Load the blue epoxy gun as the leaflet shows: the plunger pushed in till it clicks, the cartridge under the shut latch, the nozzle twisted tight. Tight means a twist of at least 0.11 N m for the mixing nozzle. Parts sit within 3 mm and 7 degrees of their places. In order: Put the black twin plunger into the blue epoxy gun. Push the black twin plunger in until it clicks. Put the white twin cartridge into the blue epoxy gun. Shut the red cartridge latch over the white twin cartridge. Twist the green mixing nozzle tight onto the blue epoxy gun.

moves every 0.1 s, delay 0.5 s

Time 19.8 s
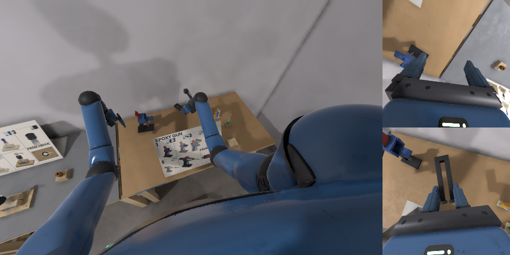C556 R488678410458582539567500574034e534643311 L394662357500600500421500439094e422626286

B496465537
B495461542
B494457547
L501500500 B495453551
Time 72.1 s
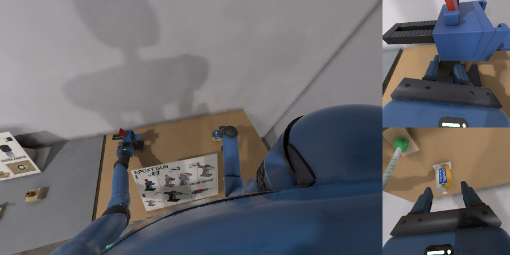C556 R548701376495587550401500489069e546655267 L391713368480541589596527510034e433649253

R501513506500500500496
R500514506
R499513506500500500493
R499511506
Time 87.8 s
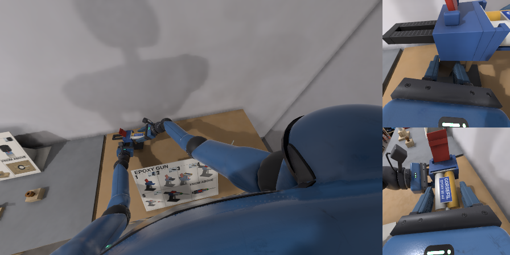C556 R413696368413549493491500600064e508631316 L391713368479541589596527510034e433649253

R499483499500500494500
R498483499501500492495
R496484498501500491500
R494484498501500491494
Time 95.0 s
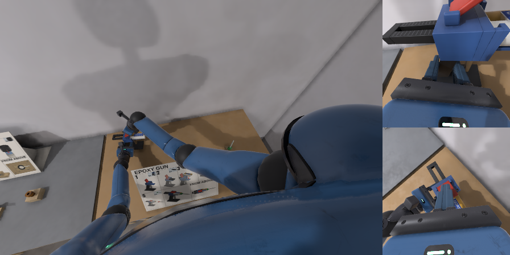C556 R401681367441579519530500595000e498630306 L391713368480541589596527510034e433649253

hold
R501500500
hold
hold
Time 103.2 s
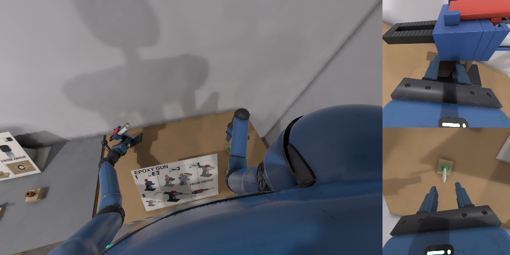C556 R566696364500600500420500440044e550652287 L393703368509540591591459509034e428648253

hold
hold
L501498499
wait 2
L500497499
hold
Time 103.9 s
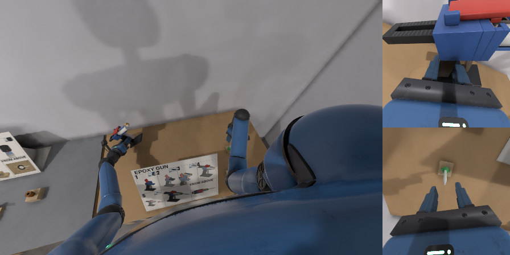C556 R566696364500600500420500440044e550653287 L394703368509540591591459509034e428648253

L500498499
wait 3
R502502498
R503504497
R504506496
R504508495500500500503
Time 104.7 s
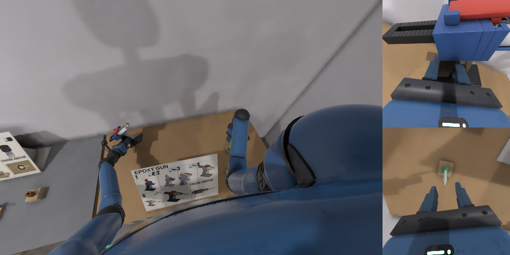C556 R566696364500600500420500440044e550653287 L394703368509540591591459509034e429649253

R504510494
R504511494500500500494
R503512496
R501514497500500500494
R500514497500500500494
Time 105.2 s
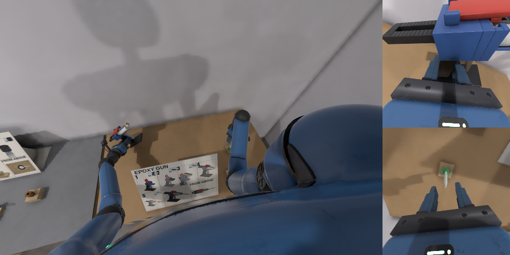C556 R567698363500600499420500440044e551653286 L394703368509540591591459509034e429649253

R501514498
R501513499
R501511499
R501509500501500500494
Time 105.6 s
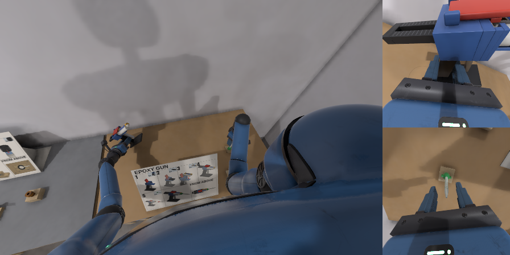C556 R568703361500600499420500440040e550653284 L394703368509540591591459509034e429649253

R500506500
R500502500500500500494
R500500500
hold
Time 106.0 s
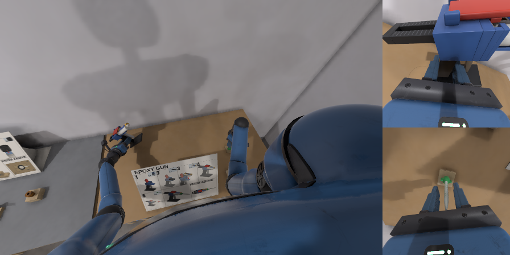C556 R569710360500600499420499440034e550653283 L394703368509540591591459509034e429648253

hold
hold
hold
R500500499500500500503
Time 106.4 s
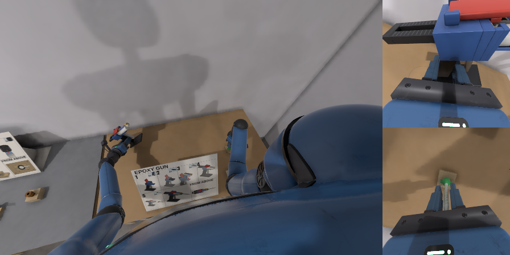C556 R569713360500600499420500440022e550653283 L394703368509540591591459509034e429649253

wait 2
R501499499500500500497
R501500498
R501500497
R501499497500500500494
R501499498500500500496
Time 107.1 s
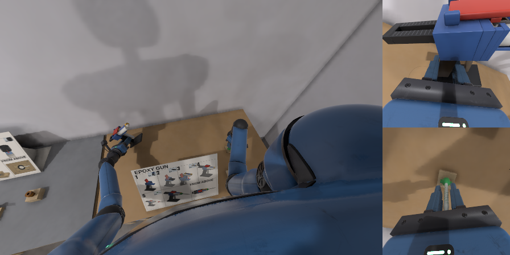C556 R568713360500600499420500440025e550653283 L394703368509540591591459509034e429649253

hold
hold
hold
hold
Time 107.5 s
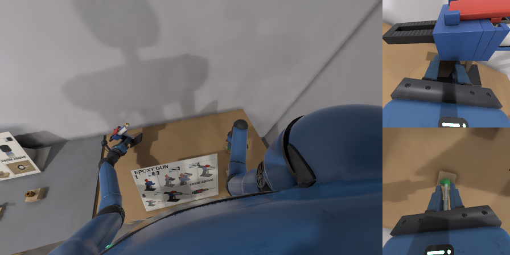C556 R569713360500600499420500440019e550654282 L394703368509540591591459509034e429648253

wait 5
R501499500501500500494
hold
R500500499500500501494
hold
R500500499500500500497
hold
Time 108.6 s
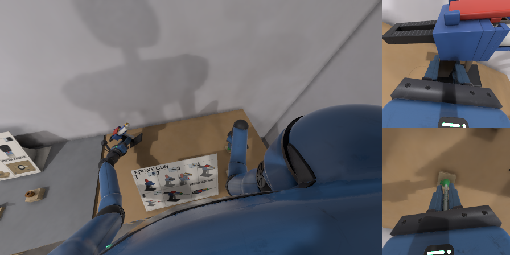C556 R569713359500600499420500440016e550654282 L394703368509540591591459509034e429648253

R501499500500500500497
R501499500
R500500499500500500497
R500500499
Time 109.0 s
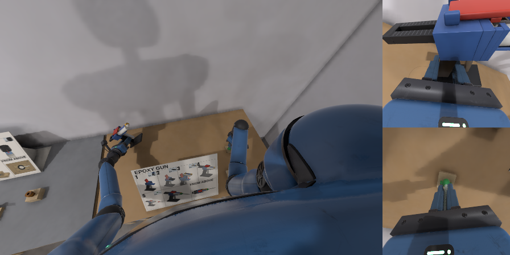C556 R569713359500600500420499440010e550654282 L394703368509540591591459509034e429649253

hold
hold
R500498500
R500496500
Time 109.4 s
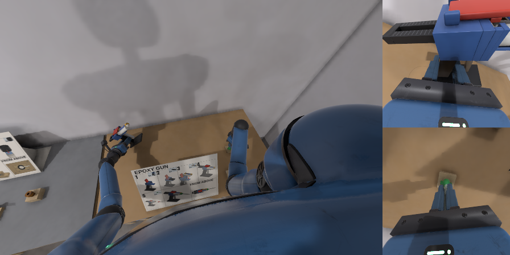C556 R569713359500600500420500440008e550654282 L394703368509540591591459509034e429648253

R500493500
R500491500
R501489500
R501488499
R501487499
R500487499
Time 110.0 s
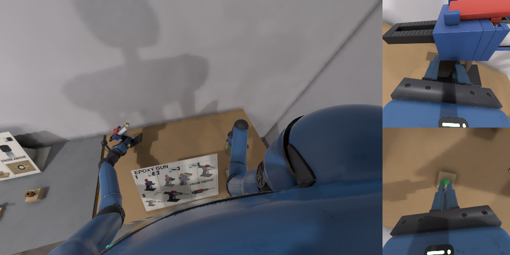C556 R569712360500600500420500440007e550654282 L394703368509540591591459509034e429648253

R500488500
R501489500
hold
R501498500
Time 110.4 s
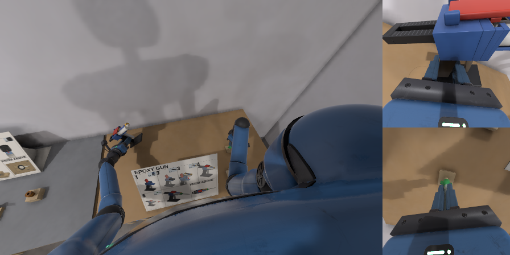C556 R569708360500600500420500440007e550654282 L394703368509540591591459509034e429649253

hold
hold
hold
hold
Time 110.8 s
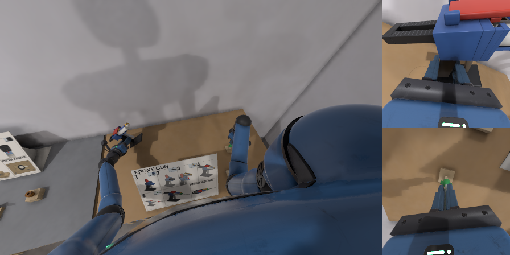C556 R569702360500600500420500440007e550653283 L394703368509540591591459509034e429649253

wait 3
R498495499
R495489499501499501500
R489485501503498501500
R481482501505497502500
R473480502506495503500
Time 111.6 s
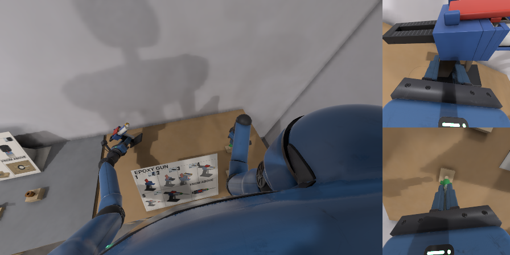C556 R569702360500600500420500440007e550653283 L394703368509540591591459509034e429649253

R468480502506494504500
R466481503506494505500
R466482504507494505500
R466483503506494505500
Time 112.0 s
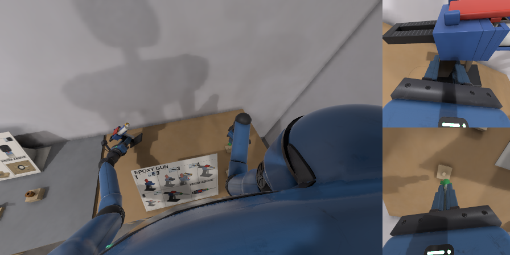C556 R565697360499600503422501438007e550654282 L394703368509540591591459509034e429648253

R466483501505494505500
R465482501505493505500
R464481502505493505500
R464480502505493505500
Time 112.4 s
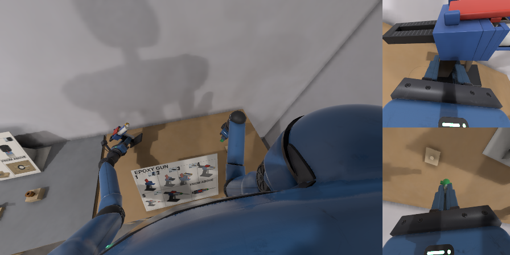C556 R551688362492599512427503431007e548654279 L394703368509540591591459509034e429649253

R466481500504493505500
R466482499504493505500
R465482499504493505500
R466483500503493505500
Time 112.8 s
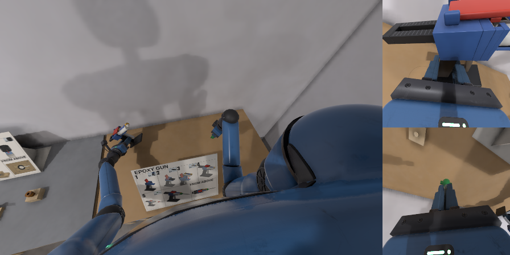C556 R533679363483596520435504424007e546654278 L394703368509540591591459509034e429649253

R467484502502493505500
R466484502502493505500
R465485501503493505500
R464485501502492506500
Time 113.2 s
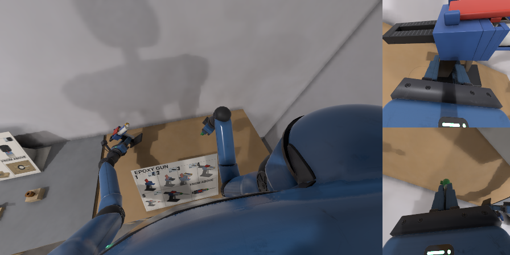C556 R517671363474594524444505418007e544654279 L394703368509540591591459509034e429648253

R463486501502492506500
R463487501502492505500
R464488500501492505500
R464488501501492506500
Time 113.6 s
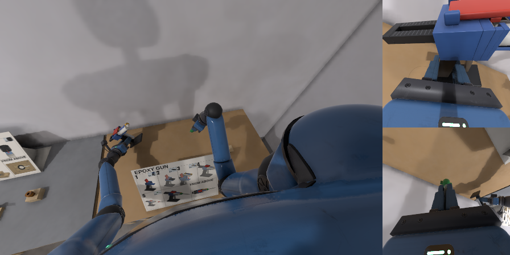C556 R503665363466591523451504413007e542653283 L394703368509540591591459509034e429649253

R463488502502492507500
R462488502501492507500
R462489502501492506500
R463490503501491506500
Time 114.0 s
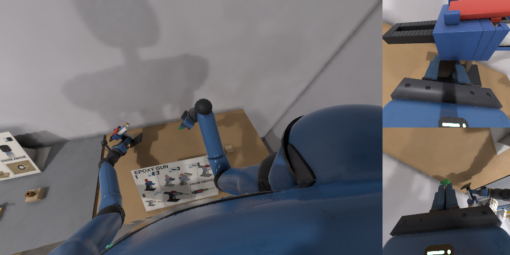C556 R487659364456587521462503408007e538652289 L394703368509540591591459509034e429649253

R463490503501491507500
R462492503501491507500
R462494502500491507500
R462495502500491508500
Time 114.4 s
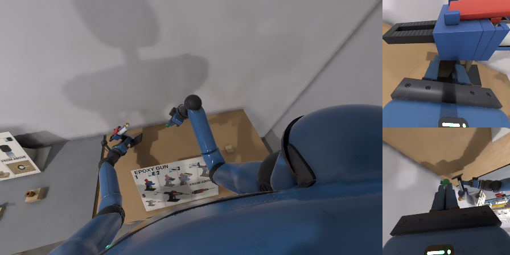C556 R470654365446582516474502404007e533650294 L394703368509540591591459509034e429649253

R462496502500492508500
R462497502500492507500
R464499503501492507500
R467502502500493506500
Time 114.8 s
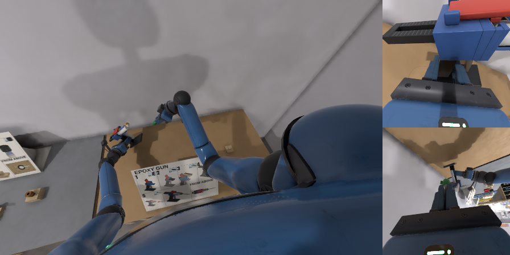C556 R452651367436577509487501401007e526646301 L394703368509540591591459509034e429649253

R472505502500495505500
R481505501
R489505499500499501500
R496503499
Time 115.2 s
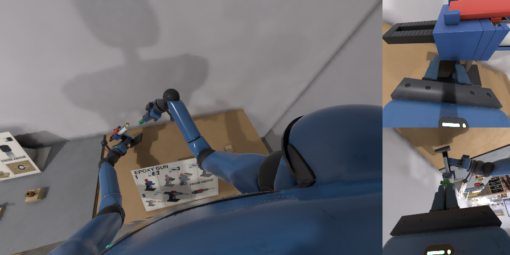C556 R435650368428569499501500400007e519641307 L394703368509540591591459509034e429649253

hold
hold
hold
hold
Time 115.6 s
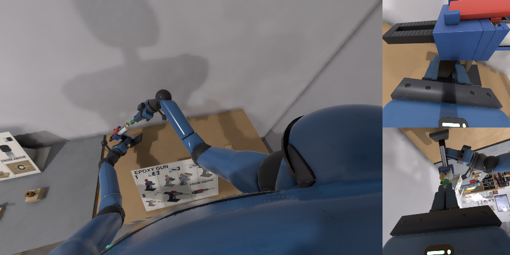C556 R424652368424565494507500400007e514637310 L394703368509540591591459509034e429649252

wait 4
R498501499
R496503500
R494504500500499500500
R493505499
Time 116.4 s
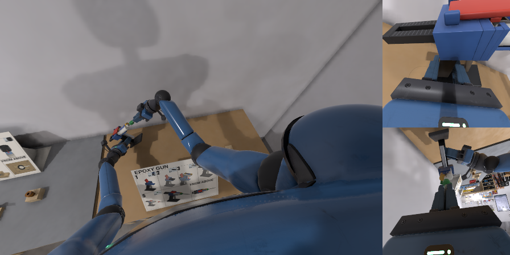C556 R423653369424565494507499400007e514637310 L394703368509540591591459509034e429648253

R494505499
R495504499
R497502499
R498502499
hold
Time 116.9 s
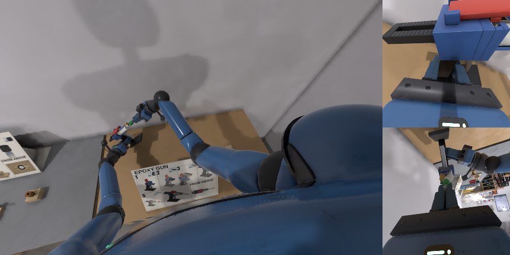C556 R421654369424565493508499400007e513636311 L394703368509540591591459509034e429649253

R500499500
hold
hold
hold
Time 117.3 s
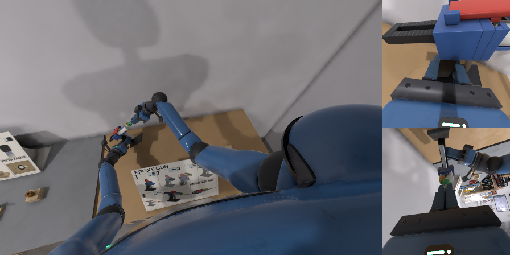C556 R418656369424565493508499400007e511635311 L394703368509540591591459509034e429648253

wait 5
R500500499
R499500498
R499500498
R499501499
R499501499
R498501499
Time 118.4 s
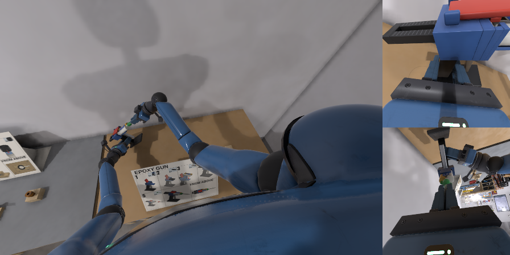C556 R418657369424565493508499400007e511635311 L394703368509540591591459509034e429648253

hold
R499500499
R499500499
hold
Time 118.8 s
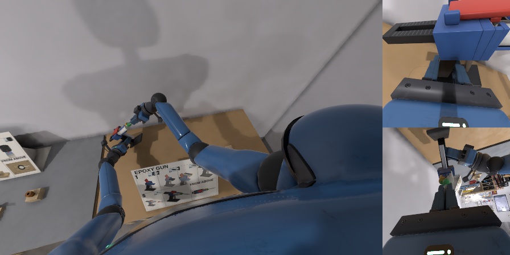C556 R417657369424565493508499400007e511635311 L394703368509540591591459509034e429648253

R499500499
R499501499
R499501499
R499500499
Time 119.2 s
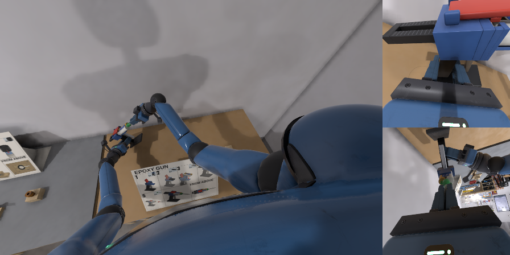C556 R416658368424565493508499400007e511635311 L394703368509540591591459509034e429648253

R498500499
R498501499
R501499499 L500498499
L501498499
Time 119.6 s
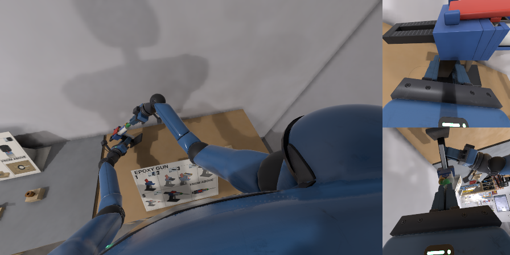C556 R416659368424565493508499400007e510635311 L394703368509540591591459509034e429648253

hold
hold
hold
hold
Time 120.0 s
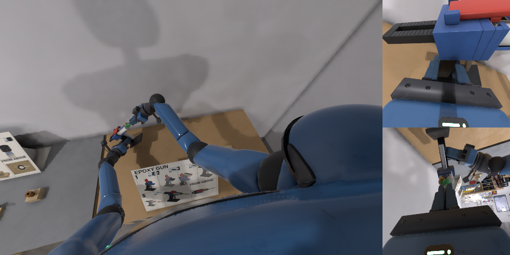C556 R415658368424565493508499400007e510634311 L393703368509540591590458509034e429648253

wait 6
R500500499496503500500
R500500499492507500500
R500500499490509499500
R499500499489509499500
R499500499489509499500
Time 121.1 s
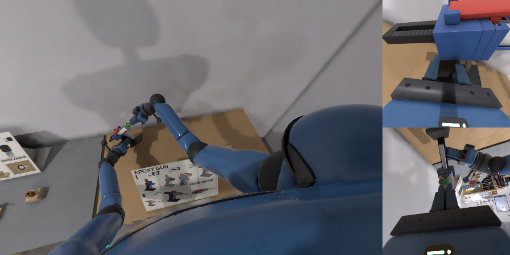C556 R416658368424565493508499400007e510635311 L394703368509540591591458509034e429648253

R500500499489510499500
R500500499489510500500
R500500499489509500500
R500499499489509499500
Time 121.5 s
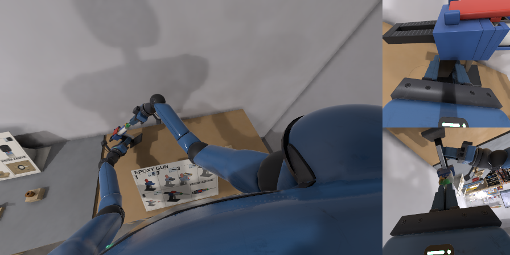C556 R416659368424565493499489401007e510635311 L394703368509540591590458509034e429648253

R500499499489510499500
R500500499489510500500
R500500499489509500500
R500500499489509499500
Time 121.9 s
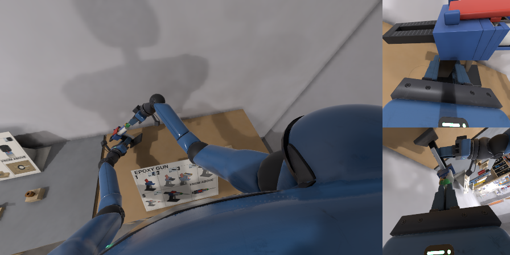C556 R415659368424564493483470406007e510634311 L394703368509540591590458509034e429648253

R500500499489509499500
R500500499489509500500
R500499499489510500500
R500499499489510499500
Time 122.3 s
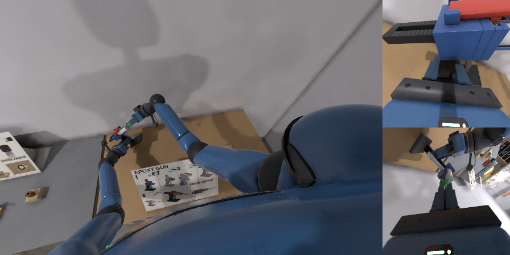C556 R415659368424564493471457415007e510635311 L394703368509540591590458509034e429648253

R499499500490509499500
R499500500490509499500
R500500499489510500500
R500500499489510500500
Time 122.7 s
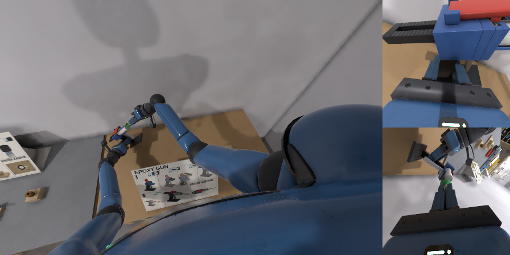C556 R415659368424564493459443428007e510635311 L394703368509540591590458509034e429648253

R500499499489509499500
R500499499489509499500
R500500499489510500500
R500500499490510500500
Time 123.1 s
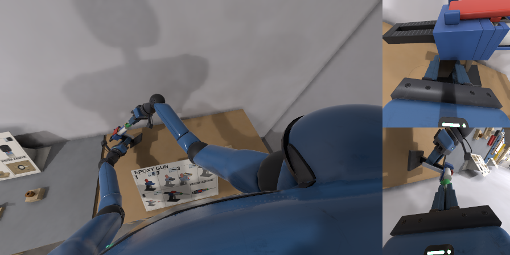C556 R415659368424565493449434446007e510634311 L394703368509540591590458509034e428648253

R500499500490509499500
R500499500489509499500
R500500500489510500500
R500500499489510500500
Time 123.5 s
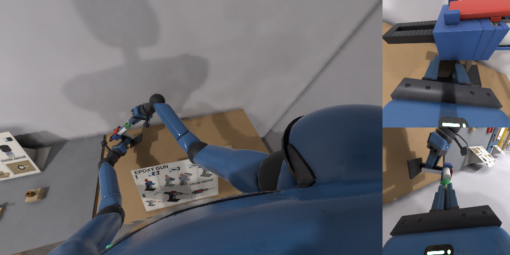C556 R415659368424564493440426469007e510635311 L394703368509540591590458509034e429648253

R500499499489509499500
R500499499490509499500
R500500499490510500500
R499500499489510500500
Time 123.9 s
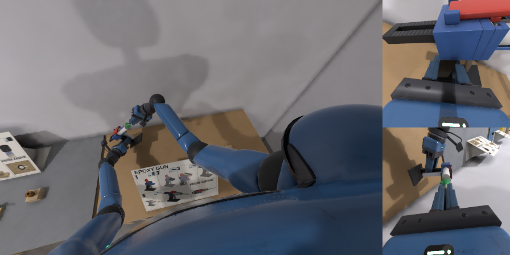C556 R415659368424565493436424488007e510634311 L394703368509540591590458509034e429648253

R500499500489509499500
R500499500489509499500
R500500499489510500500
R500500499490510500500
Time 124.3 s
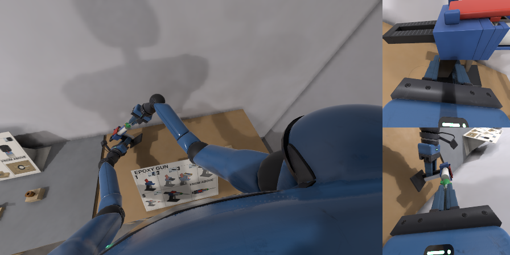C556 R415659368424565493435425510007e510635311 L394703368509540591590458509034e429648253

R500500499490510499500
R500499499489510499500
R500499500489509499500
R499500500489509499500
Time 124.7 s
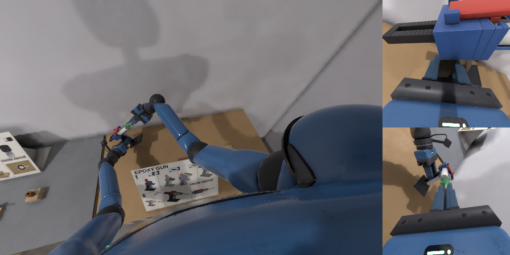C556 R415659368424564493438430535007e510635311 L394703368509540591590458509034e429648253

R500500499489510500500
R500500499490510500500
R500500499490509499500
R500499499489509499500
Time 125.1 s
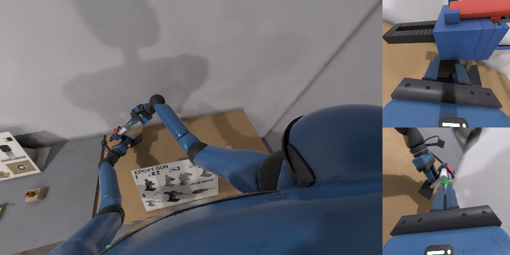C556 R415659368424565494444439556007e510635311 L394703368509540591590458509034e429648253

R500499499489510499500
R500500499489510499500
R500500500490509499500
R500500500490509499500
